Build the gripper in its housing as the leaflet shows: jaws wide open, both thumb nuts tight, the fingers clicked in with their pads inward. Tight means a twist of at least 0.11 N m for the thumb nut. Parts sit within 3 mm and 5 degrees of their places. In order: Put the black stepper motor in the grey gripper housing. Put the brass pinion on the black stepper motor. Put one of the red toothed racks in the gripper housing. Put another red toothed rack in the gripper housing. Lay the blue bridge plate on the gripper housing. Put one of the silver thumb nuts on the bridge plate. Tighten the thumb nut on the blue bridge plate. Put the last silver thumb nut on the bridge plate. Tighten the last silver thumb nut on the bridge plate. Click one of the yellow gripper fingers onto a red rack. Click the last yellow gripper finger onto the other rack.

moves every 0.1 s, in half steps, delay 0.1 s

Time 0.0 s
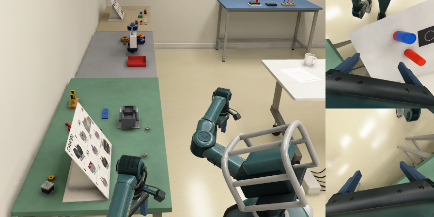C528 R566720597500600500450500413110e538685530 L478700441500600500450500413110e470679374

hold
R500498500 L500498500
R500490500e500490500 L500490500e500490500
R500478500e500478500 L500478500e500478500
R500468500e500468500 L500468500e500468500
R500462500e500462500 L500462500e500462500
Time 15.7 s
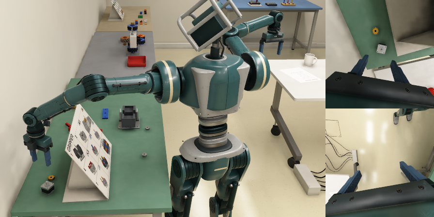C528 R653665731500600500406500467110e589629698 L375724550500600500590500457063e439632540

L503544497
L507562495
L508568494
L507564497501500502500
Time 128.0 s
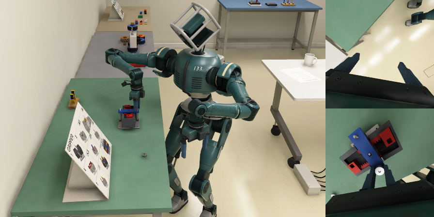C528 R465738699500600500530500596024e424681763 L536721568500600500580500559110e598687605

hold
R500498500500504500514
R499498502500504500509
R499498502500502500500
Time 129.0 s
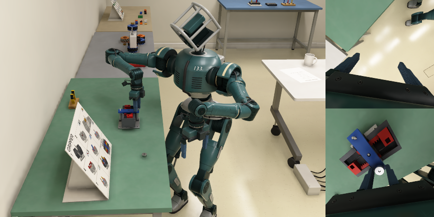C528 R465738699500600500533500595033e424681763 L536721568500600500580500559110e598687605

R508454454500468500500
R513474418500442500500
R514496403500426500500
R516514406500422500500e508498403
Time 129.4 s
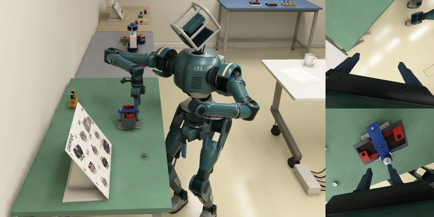C528 R466730690500600500509500600044e424677751 L536721568500600500580500559110e598687605

R516524406500420500500e514504405
R514528403498420499500e521510410
R515532401498420499500
R515532401498420499500
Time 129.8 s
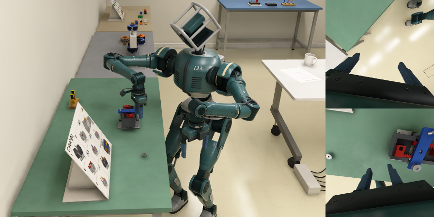C528 R470734669501600501451499587044e427678730 L536721568500600500580500559110e598687605

R514532399497420501500
R514534399497420501500
R516534399498418499500
R518532400498420499500
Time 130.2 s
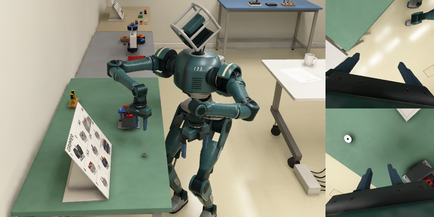C528 R473741647500600501410500544044e435682711 L536721568500600500580500559110e598687605

R519532403497424501500
R517534408497428501500
R514530422497440501500
R509524440497456501500
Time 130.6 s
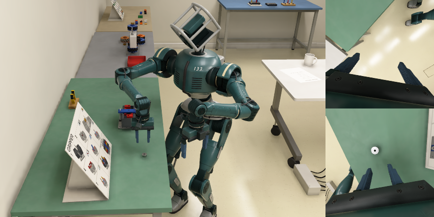C528 R477747625500600501401500487044e448687694 L536721568500600500580500559110e598687605

R506518460498474499500
R503514475498488499500
R500508489
hold
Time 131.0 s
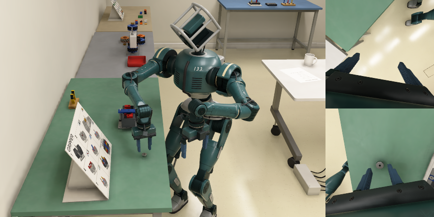C528 R479751616501600500406501465044e457689687 L536721568500600500580500559110e598687605

hold
hold
R500500500
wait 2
R499512502
R499522504
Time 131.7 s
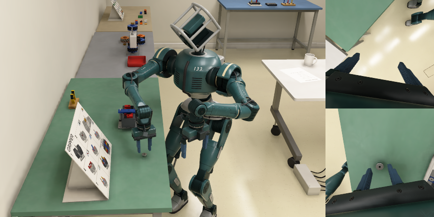C528 R479752615500600500406500465044e458689687 L536721568500600500580500559110e598687605

R499528504502500501500
R497526501
R500522500
R500516500
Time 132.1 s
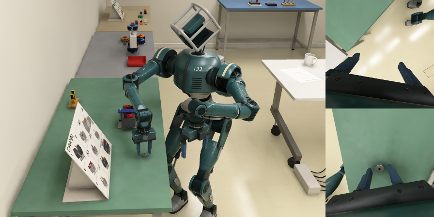C528 R478757616500600501406500465044e458692687 L536721568500600500580500559110e598687605

R501510498
R499506497
hold
R500500500
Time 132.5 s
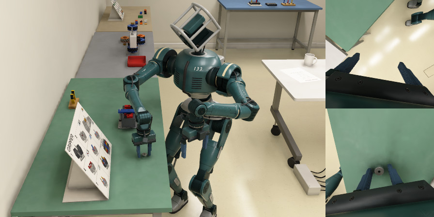C528 R478760616500600501406500465044e459693687 L536721568500600500580500559110e598687605

R500500500500500500466
hold
hold
hold
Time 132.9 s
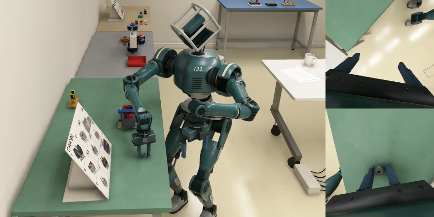C528 R478760616500600501406500465030e459693687 L536721568500600500580500559110e598687605

hold
hold
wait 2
R500474500
R495450507500496500500
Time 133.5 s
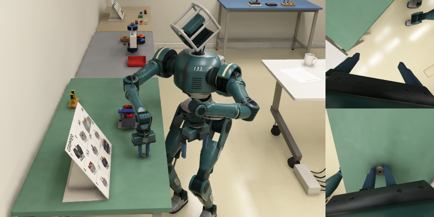C528 R478760616500600501406500465024e459693687 L536721568500600500580500559110e598687605

R482444536500478500500
R468450569500458500500
R460456585500444500500
R459462589500436500500
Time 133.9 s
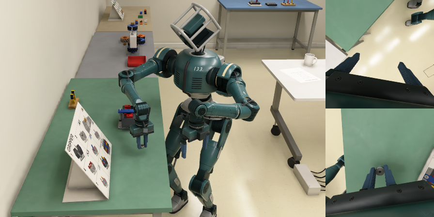C528 R475749623499600500413500450024e449687694 L536721568500600500580500559110e598687605

R460466592503432499500
R457468593503432499500
R455468594502432501500e449478586
R455468594502432501500e456478590
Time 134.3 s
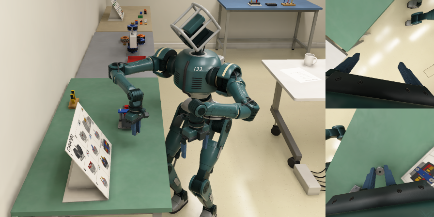C528 R466741643500600500447499415024e435683712 L536721568500600500580500559110e598687605

R456470597503432499500e460484596
R457470599503432499500
R455470599500432500500
R456476597502432501500
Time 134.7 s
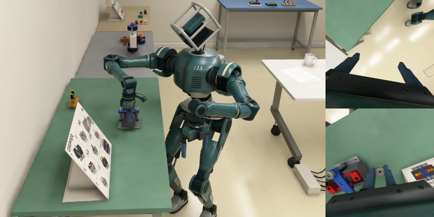C528 R456734664500600499496499400024e426679733 L536720568500600500580500559110e598686605

R452482595502432501500
R452490591502434501500
R459496581502442501500
R468500569503452499500
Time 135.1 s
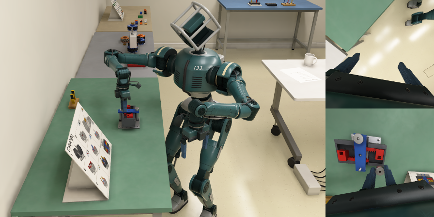C528 R446730685499600499545499411024e424679757 L536721568500600500580500559110e598686605

R476506553503466499500
R485514535500480500500
R493518519500490500500
R499514508
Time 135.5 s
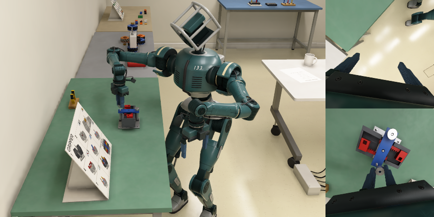C528 R441731696500600499567500426024e426681770 L536721568500600500580500559110e598686605

R499508502
hold
hold
hold
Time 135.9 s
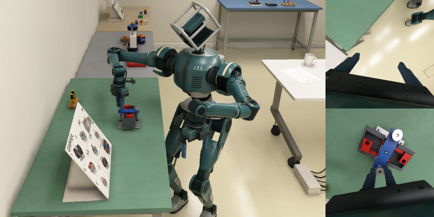C528 R441734698500600500568500427024e426681771 L536721568500600500580500559110e598686605

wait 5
R499502502
R500504504
R501508503
R502510501
R502508501
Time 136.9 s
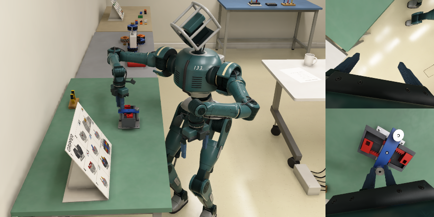C528 R441734698500600499568500427024e426682772 L536721568500600500580500559110e598686605

hold
hold
hold
R500502500
R498506499
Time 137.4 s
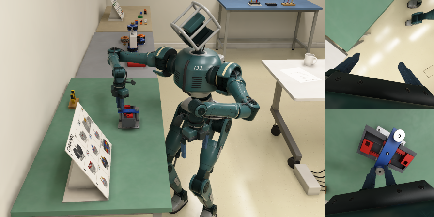C528 R441736698500600500568500427024e426682772 L536721568500600500580500559110e598686605

R497508501
hold
hold
hold
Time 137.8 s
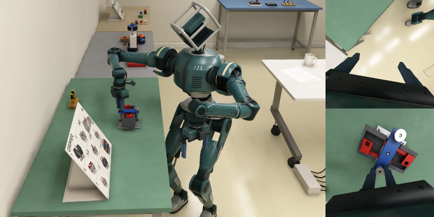C528 R441737698500600500568500427024e426682772 L536721568500600500580500559110e598686605

R498504499
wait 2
R497506501500522500500
R498506499500548500500
R498506499500576500500
R500506500500600500500
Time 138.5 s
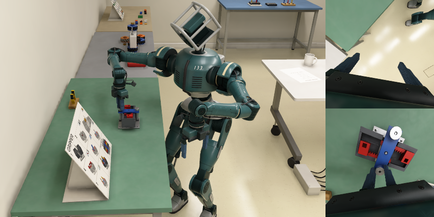C528 R441737698500600500555500416024e426683772 L536721568500600500580500559110e598686605

R500506500500610500500e499496497 Le501500498
R500504500500608500500e499494497
R498504499500610500500e499498497 Le498504499
R498506499500610500500
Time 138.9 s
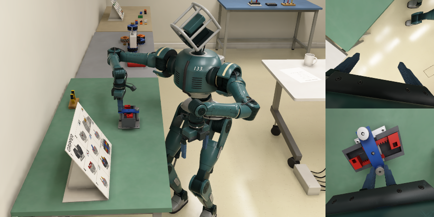C528 R441737698500600500480500402024e426682772 L536721568500600500580500559110e598686605

R497504501500608500500
R499504502500608500500
R499504502501610498500
R499504502501608498500
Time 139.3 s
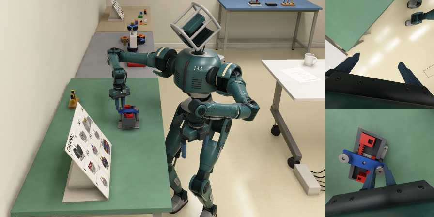C528 R441737697499600500415499448024e426682771 L536721568500600500580500559110e598687605

R499504502500610500500e502496501
R499504504503610499500e500494500
R499504502501610498500e500498500
R499506502500610500500
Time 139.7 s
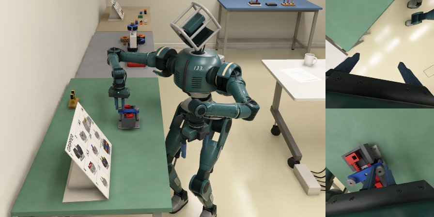C528 R440737697500600500404500527024e426682771 L536721568500600500580500559110e598686605

R501506503500608500500
R501504503501608498500
R500504504501608498500
R500504504501608498500
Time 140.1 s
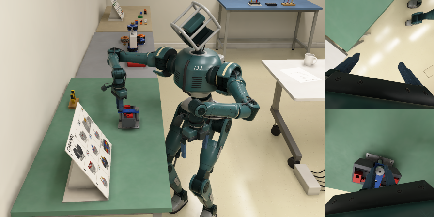C528 R440737698500600500454500589024e426682772 L536721568500600500580500559110e598686605

R500504504501608498500e501494503 Le500502500
R500504504501610498500
R500504504501610498500
R500504504500606500500
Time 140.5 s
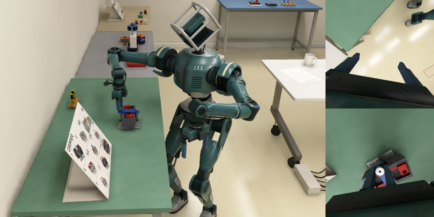C528 R440737698500600500534500594024e426682772 L536721568500600500580500559110e598687605

R499504502500586500500
R499504502500562500500
R499504502500534500500
hold
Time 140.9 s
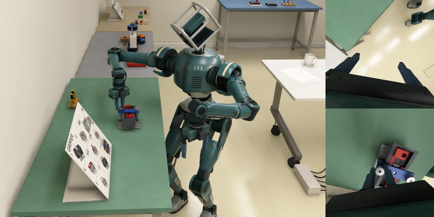C528 R440737698500600499584500555024e427683773 L536721568500600500580500559110e598687605

hold
R500500500500500500500
hold
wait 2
R500502500500476500514
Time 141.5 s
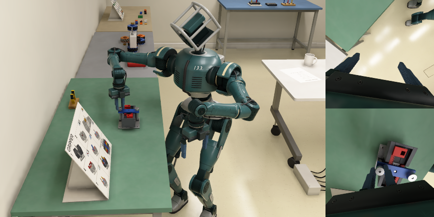C528 R440737698500600499586500550024e427683773 L536721568500600500580500559110e598687605

R500502500500450500509
R501502498500424500500
R501500498500404500500
R503500499500394500500
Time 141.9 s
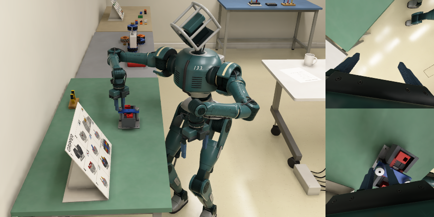C528 R440737698500600499564500577033e426683773 L536721568500600500580500559110e598687605

R503500499500392500500
R501500498500392500500e499496497
R500500500500392500500e499494497
R500500500500390500500e499496497
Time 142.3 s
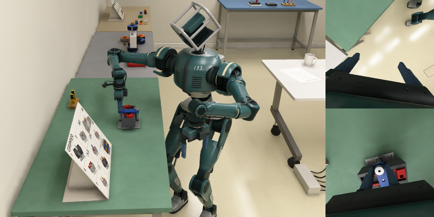C528 R441737698501600500489500599033e426683772 L536721568500600500580500559110e598686605

R500500500500392500500
R500500500500392500500
R500500500500392500500
R500500500500392500500
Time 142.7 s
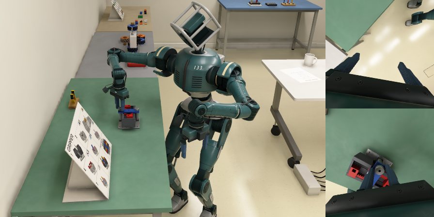C528 R441737698500600501420500560033e426683772 L536721568500600500580500559110e598686605

R500500500500390500500
R500500500498392499500e499496504
R500500500498392499500e501494503
R500500500500392500500e500496500
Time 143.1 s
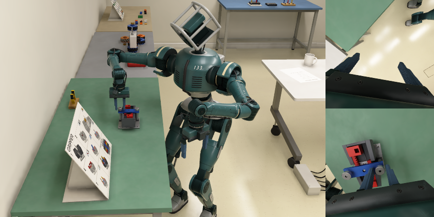C528 R441737698500600500402500482033e426683772 L536721568500600500580500559110e598686605

R500500500500392500500
R498500499500392500500
R498500499500392500500
R499500502500390500500
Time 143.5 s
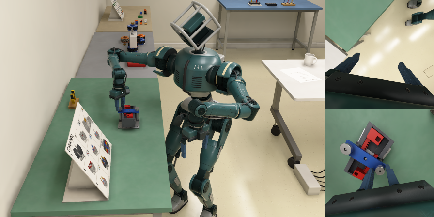C528 R440737698500600500446500416033e426683772 L536721568500600500580500559110e598686605

R499500502500390500500
R500500500500392500500
R501502498500392500500e498496499
R500502500500392500500e500494500
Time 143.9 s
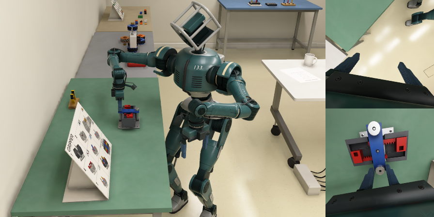C528 R440737698500600500525500403033e426684772 L536721568500600500580500559110e598686605

R500500500500390500500e498496499
R500500500500392500500
R501498498500396500500
R500498500500416500500
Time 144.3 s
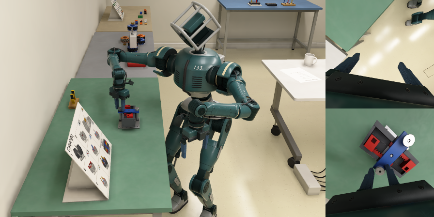C528 R441737698500600499588500453033e426683772 L536721568500600500580500559110e598686605

R500500500500442500477
R500502500500490500500
R500502500500536500500
R500500500500574500500
